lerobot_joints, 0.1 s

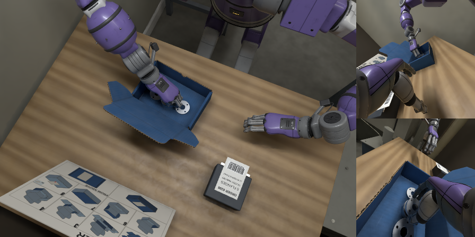R joints -24 137 24 128 110 -7 -26, 390 -113 841, 0 1 -100, 26 97 1, 47, tips 14 12 125, 24 73 125, 7 75 125, -10 42 59. L joints 54 83 -32 119 126 -53 -64, 389 217 902, 5 -26 -97, -18 95 -26, 89, tips 15 5 124, 21 -99 125, 4 -99 125, -13 -99 122. Torso joints 368. Base. Camera 715 64 1792, -27 -12 -96, -38 92 -1
{"right_j1.pos": -24.2, "right_j2.pos": 137.0, "right_j3.pos": 24.0, "right_j4.pos": 127.9, "right_j5.pos": 110.0, "right_j6.pos": -6.9, "right_j7.pos": -25.6, "right_grip.pos": 49, "right_thumb_x.pos": 14.0, "right_thumb_y.pos": 12.3, "right_thumb_z.pos": 124.6, "right_index_x.pos": 23.5, "right_index_y.pos": 72.7, "right_index_z.pos": 124.9, "right_middle_x.pos": 6.9, "right_middle_y.pos": 75.1, "right_middle_z.pos": 125.3, "right_ring_x.pos": -10.0, "right_ring_y.pos": 41.7, "right_ring_z.pos": 59.0, "left_j1.pos": 53.8, "left_j2.pos": 83.4, "left_j3.pos": -32.4, "left_j4.pos": 119.4, "left_j5.pos": 125.5, "left_j6.pos": -53.3, "left_j7.pos": -63.8, "left_grip.pos": 93, "left_thumb_x.pos": 14.7, "left_thumb_y.pos": 5.2, "left_thumb_z.pos": 124.1, "left_index_x.pos": 21.0, "left_index_y.pos": -99.0, "left_index_z.pos": 125.4, "left_middle_x.pos": 3.7, "left_middle_y.pos": -99.1, "left_middle_z.pos": 125.3, "left_ring_x.pos": -12.9, "left_ring_y.pos": -99.4, "left_ring_z.pos": 121.6, "t1.pos": 368.5, "forward.pos": 0.0, "left.pos": 0.0, "turn_left.pos": 0.0}

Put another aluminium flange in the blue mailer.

{"right_j1.pos": -24.5, "right_j2.pos": 137.4, "right_j3.pos": 23.7, "right_j4.pos": 127.7, "right_j5.pos": 109.8, "right_j6.pos": -6.3, "right_j7.pos": -25.5, "right_grip.pos": 33, "right_thumb_x.pos": 14.0, "right_thumb_y.pos": 19.4, "right_thumb_z.pos": 124.3, "right_index_x.pos": 23.8, "right_index_y.pos": 70.1, "right_index_z.pos": 125.1, "right_middle_x.pos": 6.9, "right_middle_y.pos": 71.1, "right_middle_z.pos": 124.3, "right_ring_x.pos": -10.0, "right_ring_y.pos": 41.7, "right_ring_z.pos": 59.1, "left_j1.pos": 53.8, "left_j2.pos": 83.4, "left_j3.pos": -32.4, "left_j4.pos": 119.4, "left_j5.pos": 125.5, "left_j6.pos": -53.3, "left_j7.pos": -63.8, "left_grip.pos": 93, "left_thumb_x.pos": 14.7, "left_thumb_y.pos": 5.5, "left_thumb_z.pos": 124.1, "left_index_x.pos": 20.9, "left_index_y.pos": -98.3, "left_index_z.pos": 124.9, "left_middle_x.pos": 3.7, "left_middle_y.pos": -98.7, "left_middle_z.pos": 125.1, "left_ring_x.pos": -12.9, "left_ring_y.pos": -99.6, "left_ring_z.pos": 121.6, "t1.pos": 368.5, "forward.pos": -0.1, "left.pos": 0.2, "turn_left.pos": 0.0}
